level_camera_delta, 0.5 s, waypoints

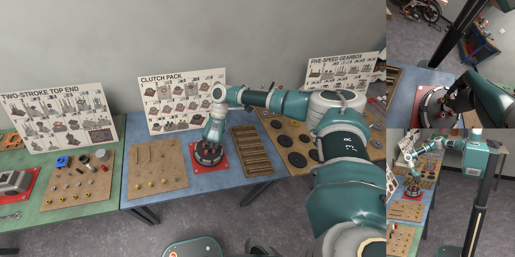R 93 603 361, 1 100 1, -31 1 -95, 1, tips 15 34 125, 16 57 126, 6 45 65, -10 41 59, -21 41 53. Base. Head -11 53. Camera 1528, 0 80 60, 100 0 0

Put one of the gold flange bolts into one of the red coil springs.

R499512501500500500499t501507498i502491498m500500500r500500500l500499500 B500500500
